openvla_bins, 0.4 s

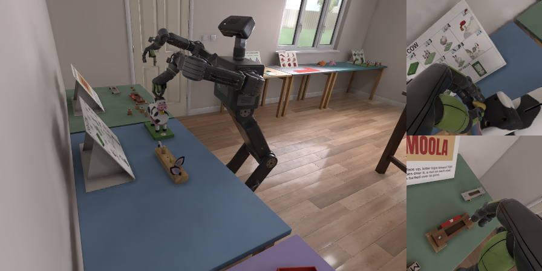R -374 -511 1641, -13 86 50, -83 -37 41, 76, tips 15 1 124, 24 92 125, 6 92 125, -10 41 66, -22 39 60. L -238 -214 1270, -12 88 46, 85 -15 51, 0, tips 15 -39 123, 25 -57 126, 6 -50 124, -10 -43 56, -22 -42 51. Base. Camera 650, 6 -89 -46

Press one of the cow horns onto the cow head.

128 128 128 128 128 128 202 128 128 128 128 128 128 128 128 128 128 128 128 128 128 128 128 130 129 128 128 128 0 128 124 127 128 129 127 128 128 128 128 128 128 128 128 128 128 128 128
